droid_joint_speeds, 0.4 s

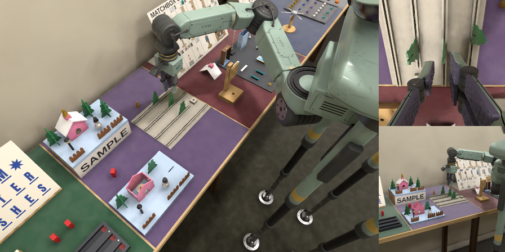R joints 56 102 -77 111 -74 97 -21, 668 10 122, 0 0 -100, 98 -20 0, 20. Torso joints 613. Base. Camera 305 590 827, 25 -52 -82, -90 -44 0

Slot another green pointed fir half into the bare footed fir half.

[0.00, -0.09, -0.13, 0.03, -0.13, -0.09, -0.01, 0.83, 0.000, 0.000, 0.000, 0.000]
